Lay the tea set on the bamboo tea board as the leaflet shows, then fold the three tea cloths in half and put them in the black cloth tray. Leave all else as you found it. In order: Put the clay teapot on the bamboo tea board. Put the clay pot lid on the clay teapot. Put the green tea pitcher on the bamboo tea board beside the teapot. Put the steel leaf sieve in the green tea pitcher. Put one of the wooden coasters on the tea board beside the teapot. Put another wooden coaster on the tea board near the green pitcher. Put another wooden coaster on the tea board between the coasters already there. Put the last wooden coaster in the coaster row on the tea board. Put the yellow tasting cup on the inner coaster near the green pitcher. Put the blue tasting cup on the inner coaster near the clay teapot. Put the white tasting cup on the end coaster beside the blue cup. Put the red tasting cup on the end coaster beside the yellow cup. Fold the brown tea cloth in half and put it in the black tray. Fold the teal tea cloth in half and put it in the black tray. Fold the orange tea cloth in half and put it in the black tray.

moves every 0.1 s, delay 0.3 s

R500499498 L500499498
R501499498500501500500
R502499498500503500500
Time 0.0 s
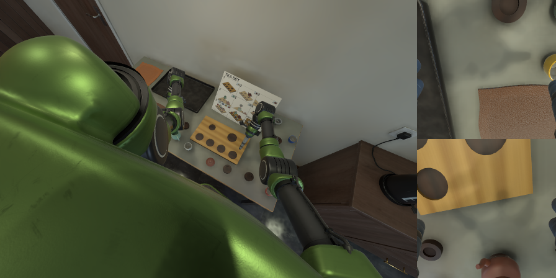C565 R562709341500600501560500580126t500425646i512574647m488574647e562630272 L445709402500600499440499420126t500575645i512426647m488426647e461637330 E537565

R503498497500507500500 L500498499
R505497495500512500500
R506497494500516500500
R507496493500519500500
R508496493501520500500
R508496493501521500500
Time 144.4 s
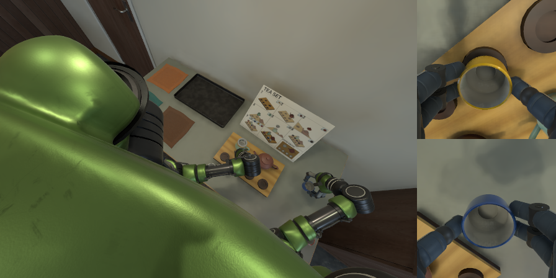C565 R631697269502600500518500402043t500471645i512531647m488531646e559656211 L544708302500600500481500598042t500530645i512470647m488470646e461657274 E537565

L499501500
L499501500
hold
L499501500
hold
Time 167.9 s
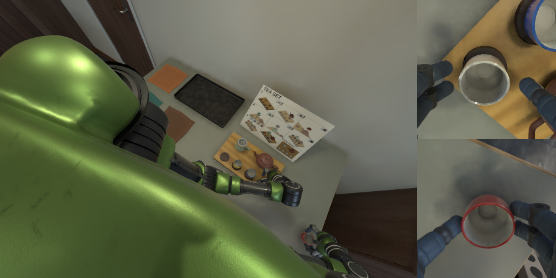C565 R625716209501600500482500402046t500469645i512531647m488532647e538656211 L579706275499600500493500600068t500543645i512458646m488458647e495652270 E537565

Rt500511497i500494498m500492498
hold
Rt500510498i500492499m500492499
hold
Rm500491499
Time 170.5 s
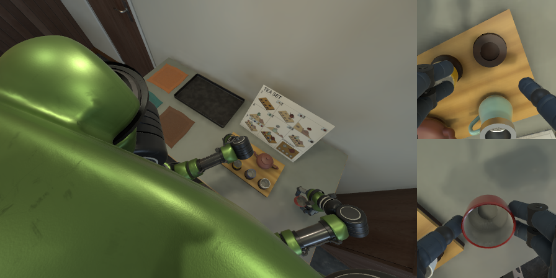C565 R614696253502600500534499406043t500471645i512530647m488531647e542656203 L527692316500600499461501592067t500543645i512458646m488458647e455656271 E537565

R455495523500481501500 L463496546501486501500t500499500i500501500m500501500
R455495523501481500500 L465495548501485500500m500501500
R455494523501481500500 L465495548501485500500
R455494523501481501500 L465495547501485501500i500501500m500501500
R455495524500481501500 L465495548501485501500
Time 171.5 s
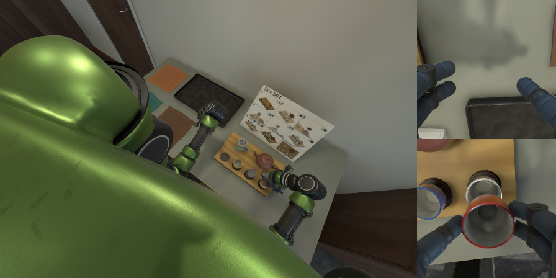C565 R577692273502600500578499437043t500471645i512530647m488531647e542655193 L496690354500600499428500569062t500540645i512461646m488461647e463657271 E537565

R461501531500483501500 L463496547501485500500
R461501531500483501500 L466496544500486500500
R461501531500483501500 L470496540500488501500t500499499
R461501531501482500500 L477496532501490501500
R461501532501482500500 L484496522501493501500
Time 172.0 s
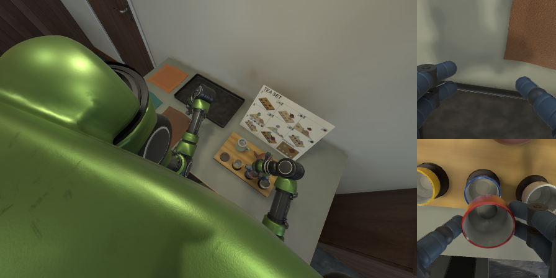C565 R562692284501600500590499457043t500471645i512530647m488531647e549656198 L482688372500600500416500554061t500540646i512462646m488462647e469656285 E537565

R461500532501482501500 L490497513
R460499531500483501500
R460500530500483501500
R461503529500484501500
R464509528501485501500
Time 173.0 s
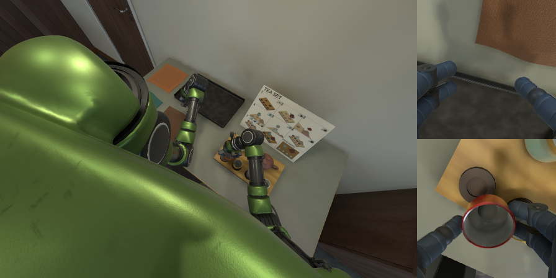C565 R529697311501600501600499505043t500471645i512530647m488531647e552655226 L473687386499600500409499542060t500538645i512462646m488462647e470654296 E537565

R499512500
hold
hold
R500500499
hold
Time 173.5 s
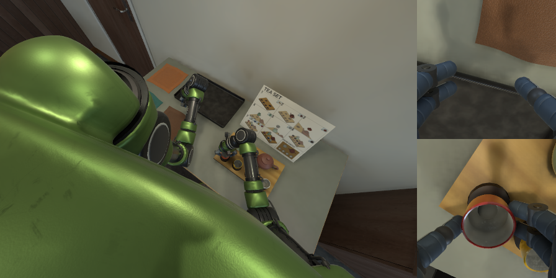C565 R526705315501600500600499510043t500471645i512530647m488531647e551654230 L473687385499600500409499542060t500538645i512462646m488462647e470654296 E537565

hold
hold
hold
R501499498 L502499498
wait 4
R501500498
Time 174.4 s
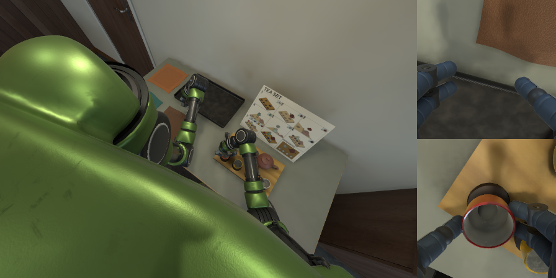C565 R526706314501600501600499510043t500471645i512530647m488531647e551654230 L473687385499600500409499542060t500538645i512462646m488462647e470654296 E537565

hold
R501501497
R501501498
R501502498
R501503499
R500504499
R500504499
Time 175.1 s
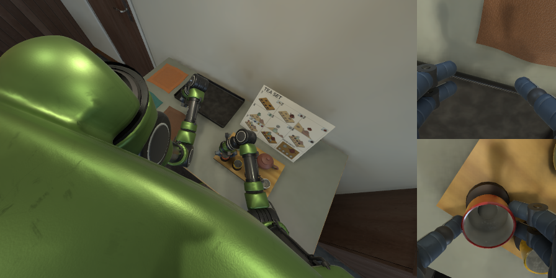C565 R526706314501600501600499510043t500471645i512530647m488531647e551654230 L473687385499600500409499542060t500538645i512462646m488462647e470654296 E537565

R500503499
R500502498
R500501498
R500501498t500509498i500491498m500492498
hold
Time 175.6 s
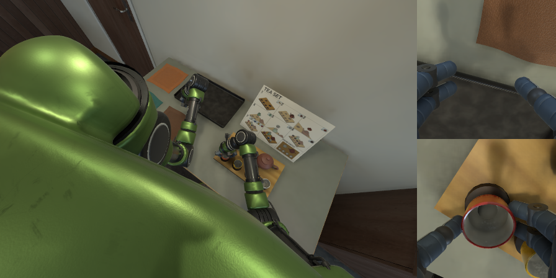C565 R526708314501600501600499510043t500471645i512530647m488531647e551654230 L473687385499600500409499542060t500538645i512462646m488462647e470654296 E537565

R500501499
hold
R500501499
hold
R500501499
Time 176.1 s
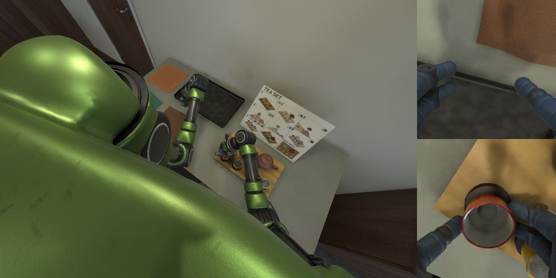C565 R526709314501600501600499510043t500470645i512530647m488530647e551654229 L473687385499600500409499542060t500538645i512462646m488462647e470654296 E537565

hold
R500499499
hold
hold
hold
hold
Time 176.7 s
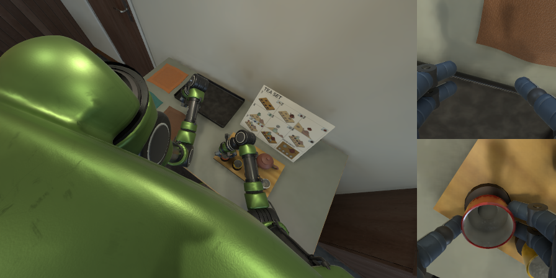C565 R526709314501600501600499510043t500470645i512530647m488530646e551654230 L473687385499600500409499542060t500538645i512462646m488462647e470654297 E537565

hold
Rt500508498i500493498m500494499
Rt500503500i500497500m500497500
Rt500499500i500501500m500501500
Rt500498500i500502500m500502500
Rt500497500i500503500m500503500
Ri500503500m500503500
hold
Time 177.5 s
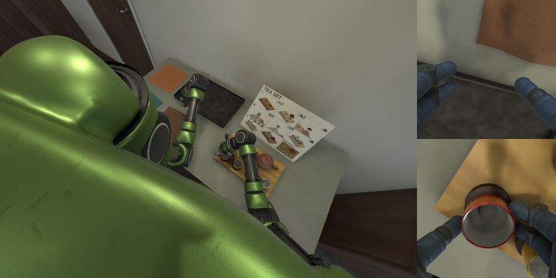C565 R526709314501600501600499510044t500469645i512530647m488531647e551654230 L473687385499600500409499542060t500538645i512462646m488462647e470654296 E537565

Rt500498500m500501500
Rt500497500i500502500m500501500
Rt500494500i500505500m500504500
Ri500504500
hold
Rt500498500i500502500m500502500
Rt500495500i500505500m500505500
R501498498
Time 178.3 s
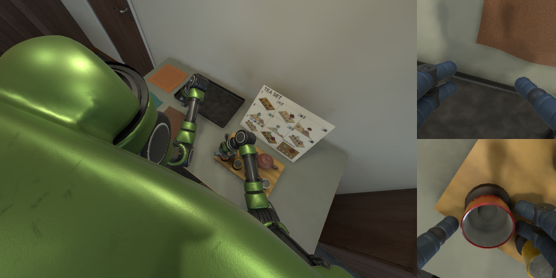C565 R526709314501600501600499510059t500461645i512537647m488537647e551654230 L473687385499600500409499542060t500538645i512462646m488462647e470654296 E537565

R501495499
R501491499
R500485499
R500479499
R500473499
R500470498
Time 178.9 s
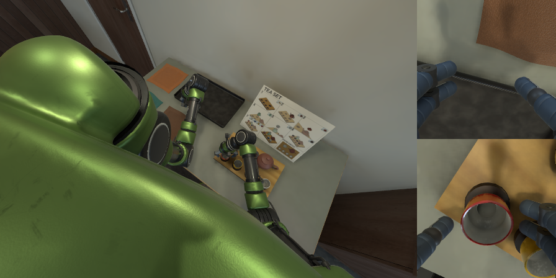C565 R526708314501600501600499510068t500457645i512542647m488542647e551654230 L473687385499600500409499542060t500538645i512462646m488462647e470654296 E537565

R500475498
hold
hold
hold
hold
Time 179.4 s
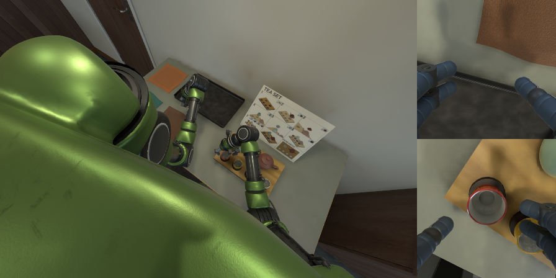C565 R526697314501600501600499510069t500456645i512542647m488542647e551654230 L473687385499600500409499542060t500538645i512462646m488462647e470654296 E537565

B499501500
B497506500
R500499499 B493514500
B489523500
B485531501
B481538501
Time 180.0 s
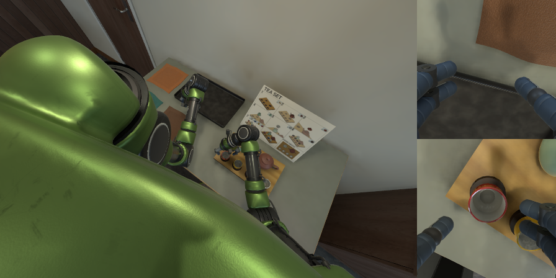C565 R526696314501600501600499510069t500456645i512542647m488542647e550654231 L473687385499600500409499542060t500538645i512462646m488462647e469654297 E537565

B478544501
B475550501
B473556501
B471560501
B470562501
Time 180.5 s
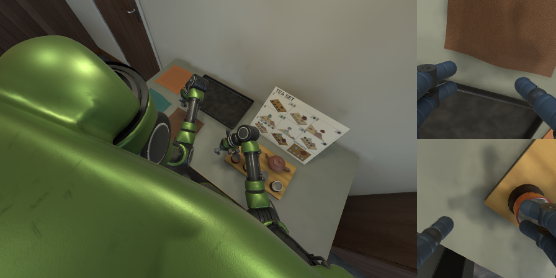C565 R526696314501600501600499510069t500456645i512542647m488542647e547654231 L472687385499600500409499542060t500538645i512462646m488462647e467654297 E537565

B468564501
B468565501
B468564501
B469562501
B470559501
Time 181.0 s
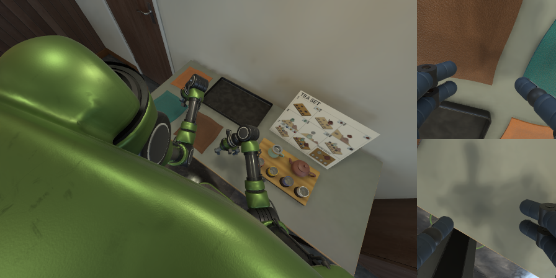C565 R526696314501600501600499510069t500456645i512542647m488542647e547654231 L473687385499600500409499542060t500538645i512462646m488462647e466654297 E537565

B473556501
B475551501
B478545500
B481538500
B485531500
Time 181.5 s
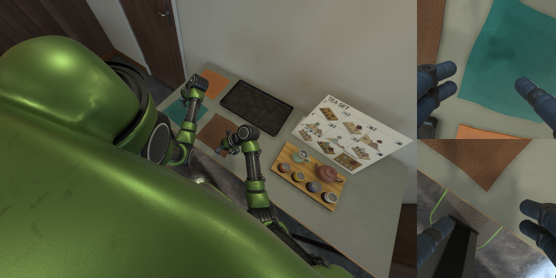C565 R527696314501600501600499510069t500456645i512542647m488542647e552654230 L474687385499600500409500542060t500538645i512462646m488462647e471654296 E537565

B488523501
B493515501
B497507500
hold
hold
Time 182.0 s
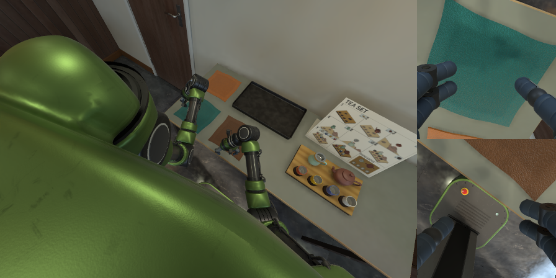C565 R527696314501600501600499510069t500456645i512542647m488542647e552654230 L474687385499600500409500542060t500538645i512462646m488462647e472654296 E537565

hold
hold
hold
R500499501500502500500t500501500 L501499500500499499500
R502498503500504500500i500499500m500499500 L505499502501497498500
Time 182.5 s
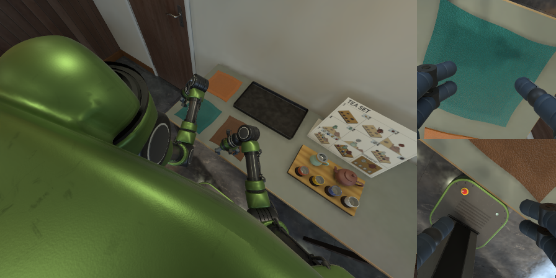C565 R526696314501600501600499510069t500456645i512542647m488542647e550654230 L473687385499600500409499542060t500538645i512462646m488462647e470654296 E537565

R504497507500508500500t500505500i500497500m500497500 L511499504502495496500i500501500m500501500
R505495511500512500500t500503500 L516499506503492493500
R505494515501516500500t500504500i500497500m500497500 L521500509504488490500
R505492518501519499500i500498500m500498500 L525500512506485488500t500499500
R505492520501520499500t500503500i500498500m500498500 L529500514507483487500t500496500i500503500m500503500
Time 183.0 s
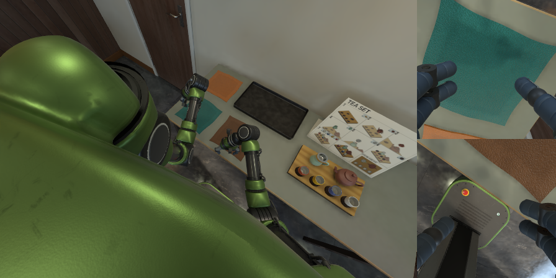C565 R527696315501600500600499506067t500458645i512541647m488541647e551654231 L474687386501600501408501539060t500538645i512462646m488462647e471654297 E537565

R506491521500521500500i500497500m500497500 L531500514508481486500t500500501i500501500m500501500
R507492520500522500500t500503500 L531500514509480486500t500496500i500503500m500503500
R507491520501522500500i500497500m500497500 L531500514509480487500t500501500i500501500m500501500
R507491520501522499500t500503500 L531501512508480488500
R507491519501521499500t500506499i500495499m500495499 L531501511507480489500
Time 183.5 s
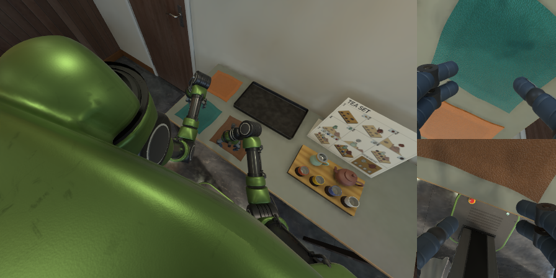C565 R529693323502600500598498480059t500462645i512538647m488538647e551653234 L485688392516598510403514520056t500536645i512463646m488464647e472652301 E537565

R506492518500519499500t500501500i500499500m500499500 L531501509506480489500
R505493515500517500500t500505500i500496500m500496500 L531500507504480490500t500499500
R504495511501513500500t500499500i500499500m500500501 L530500505502481490500t500499500
R503496507501509500500t500499500i500499500 L530499503499481490500
L530499502498482490500
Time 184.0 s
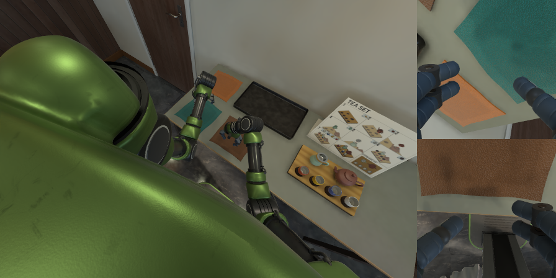C565 R532690332502600500587498451049t500467645i512534646m488533646e551651239 L498688398527592528405530494055t500537645i512464647m488464647e474652303 E537565

L529499500496483490500
L529499500496484490500
R500499499 L528500500496484489500
L528500499496484489500
L528500499497484489500m500501500
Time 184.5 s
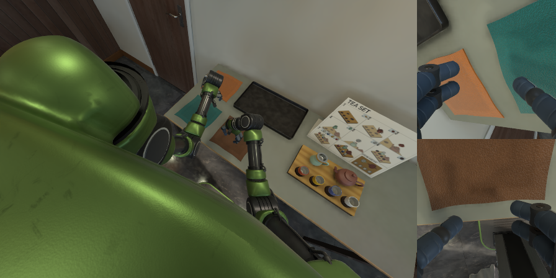C565 R533689335502600500580498440050t500466645i512532646m488534647e551651240 L511689400531588536415542469055t500536645i512464647m488464647e478650306 E537565

L528500499498484489500i500501500
L527500499499484489500
L527500499499485489500
L527500498499485490500
L526500497499485491500t500499500
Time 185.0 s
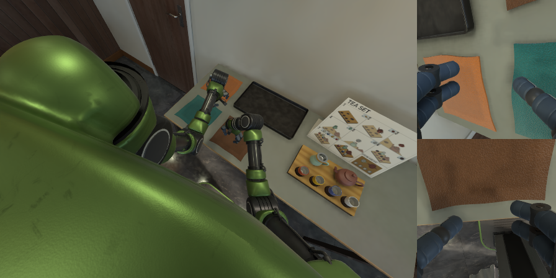C565 R533689335502600500580498440050t500466645i512532646m488534647e551651240 L523689400535585539432552448055t500536645i512464647m488465647e481648309 E537565

L525500496498485492500
L524500494497485493500
L522499492495485494500m500501500
L520499490493485495500i500501500
L518499489492485496500
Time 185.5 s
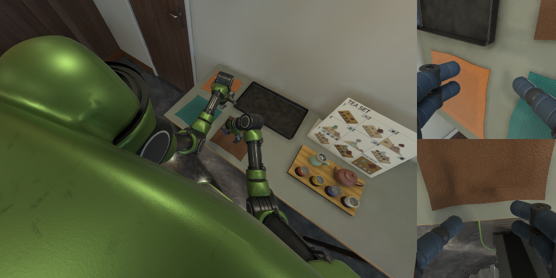C565 R533689335502600500580498440050t500466645i512532646m488534647e551651240 L534689400537581546453559435054t500536645i512465647m488465647e483648309 E537565

L517499488490484496500
L518498487490484496500
L518498486489484495500t500499500i500501500
L517498485489484495500
L517499486489483494500
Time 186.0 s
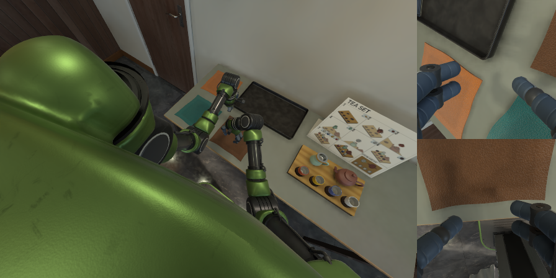C565 R533689335502600500580498440050t500466645i512532646m488534647e551651240 L542690397532583546473555421053t500536645i512465647m488466647e486647310 E537565

L517498486490483494500m500501500
L516498487491483494500
L514498486491482494500
L512499486491481495500
L511499484491480497500
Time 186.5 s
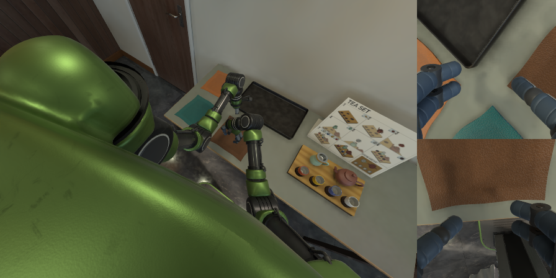C565 R533689335502600500580498440050t500466645i512532646m488534647e551651240 L549690391528587540498542410052t500535645i512466647m488466647e489645312 E537565

L510499484491480499500
L509498483490479501500
L507498483489479503500
L506497482489478503500
L505498482488478504500
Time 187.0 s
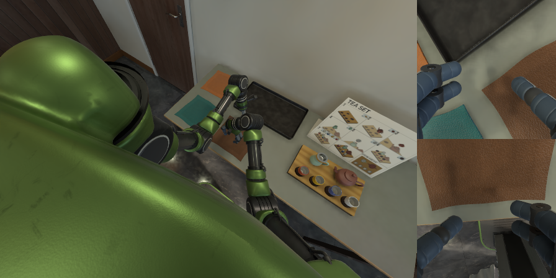C565 R533689335502600500580498440050t500466645i512532646m488534647e551651240 L554689385522591536526530408051t500535645i512466647m488466647e490645310 E537565

L504498482488478504500
L504498482487479504500
L504498481487479503500
L504498482487480502500
L504498483487481502500
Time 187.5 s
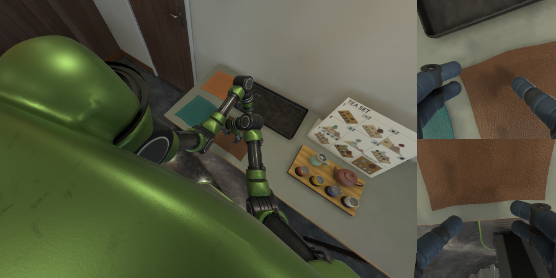C565 R533689335502600500580498440050t500466645i512532646m488534647e551651240 L556689379508596525552517417051t500535645i512466647m488466647e492645310 E537565

L503498486489483501500
L503498488491486500500
L502498491493489500500
L501498493495493500500
hold
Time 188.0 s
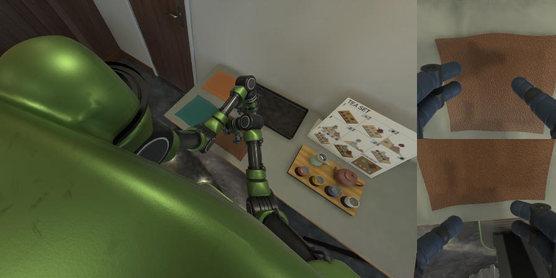C565 R533689335502600500580498440050t500466645i512532646m488534647e551651240 L558689371500600508574506433051t500535645i512466647m488466647e493644311 E537565

hold
hold
R500500499
R500504499e500504502 L500504499e501504501
R500512499e500512502 L500511499e501512501
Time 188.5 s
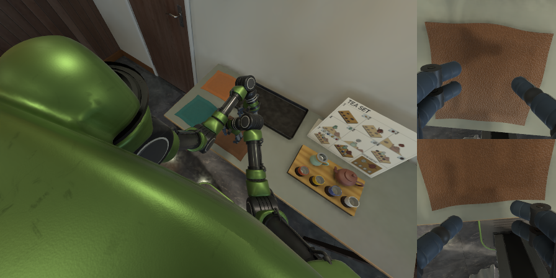C565 R533689335502600500580498440050t500466645i512532646m488534647e551651240 L559688369499600501580501441051t500535645i512466647m488466647e493644311 E537565

R500521499e500521501 L500521499e501521501
R500529499e500526501 L500529499e500526500
R500533499e500528500 L500533499e500527500
R500531499e500527500 L500531499e500527500
R500528499e500527501 L500527499e500527501
R500526499e500527501 L500526499e501527501
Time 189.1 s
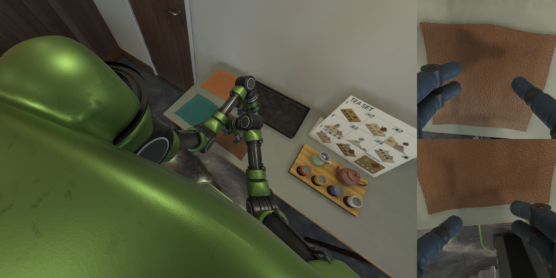C565 R533689335502600500580498440050t500466645i512532646m488534647e551651240 L559689369499600501580501440051t500535645i512466647m488466647e493644311 E537565

R500524498e500527501 L500524498e501527501
R500519499e500525502 L500519499e501525501
hold
L500503499
hold
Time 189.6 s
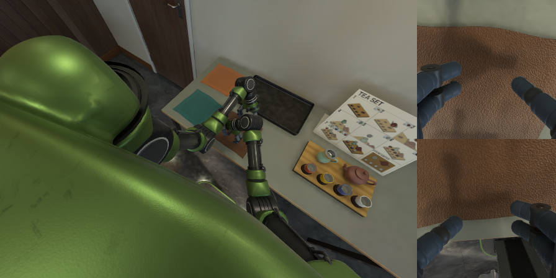C565 R533690335502600500580498440050t500466645i512532646m488534647e551651240 L559690369499600501580501440051t500535645i512466647m488466647e493644311 E537565

hold
hold
R500501498 L500501499
R500502498 L500502499
R500505498 L500504499
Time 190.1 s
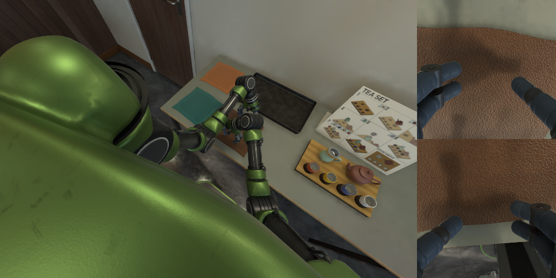C565 R533689335502600500580498440050t500466645i512532646m488534647e551651241 L559688369499600501580501440051t500535645i512466647m488466647e493644311 E537565

R500508499 L500507499
R501511499 L501511499
R501514499 L501514499
R501515499500501499500 L501515499
R501516499 L501515498
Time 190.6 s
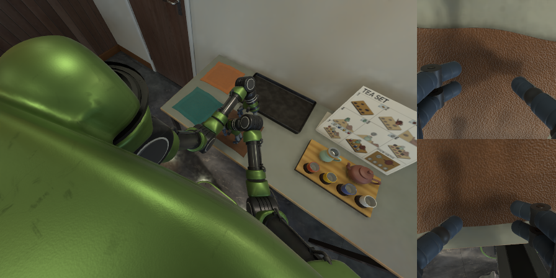C565 R533691335502600500580498440050t500466645i512532646m488534647e551651240 L559690369499600501580501440051t500535645i512466647m488466647e493644311 E537565

R501514499 L502514498
R501511499500500500500 L502512498
R501508499 L501508499
R501506499 L500505499501500500500
hold
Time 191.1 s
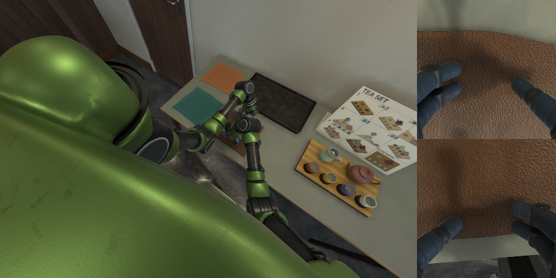C565 R533697335503600499580497440050t500466645i512532646m488534647e551651239 L559696369499600501580501440051t500535645i512466647m488466647e493644310 E537565

R500501499
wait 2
R500500499 L500500499
R500501499 L500501499
R500503499 L500502499
R500504499 L500503499
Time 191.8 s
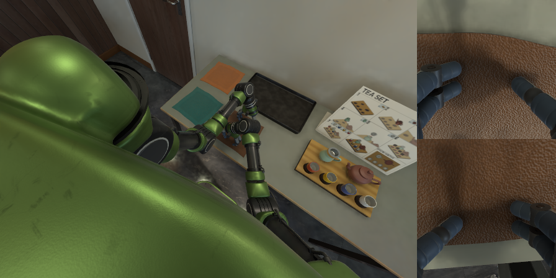C565 R533699335503600499580497440050t500466645i512532646m488534647e551651239 L560698369499600502580502440051t500535645i512466647m488466647e493644310 E537565

R500504499m500499499 L500503499
R500504499 L499504499
Ri500501500
R500503499t500499501 Li500501500
R500502499t500502500i500498500m500498500 Lt500497500i500502500m500503500
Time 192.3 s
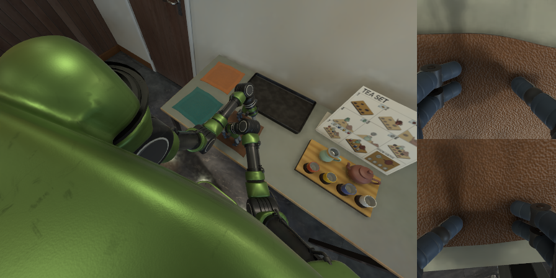C565 R533700336503600499580497440050t500466645i512533646m488534647e551651239 L560699369499600502580502440051t500535645i512466647m488466647e493644311 E537565

Rt500509498i500493499m500493499 Lt500490499i500508499m500508499
Rt500516496i500488498m500488498 L500502499t500484496i500513497m500513497
R500503499t500518495i500486497m500486497 Lt500481495i500514497m500515497
Rt500515497i500487498m500485498 Lt500483495i500513497m500514497
Rt500510498i500488498m500487498 L499501499t500490498i500510499m500511498
Rt500502501i500493500m500492500 L500501499t500498501i500506500m500506500
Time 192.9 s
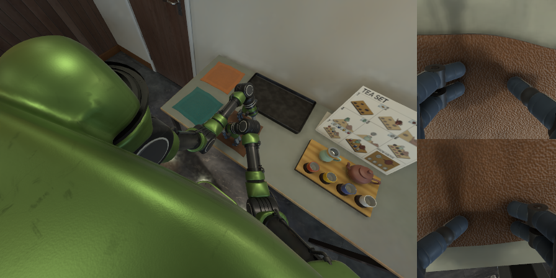C565 R533700336503600499580497440037t500475643i512528646m488531645e551651240 L560699369499600502580501440036t500526644i512473645m488473646e493644311 E537565

Rt500498502i500496500 L500502499t500502503i500502501m500502501
Rt500496503i500499501m500497501 Lt500504503
R499502499t500496503m500498501 Li500500501m500500501
Rt500496502i500500501 Lt500503502
R499503499 Lt500504502i500499501m500499501
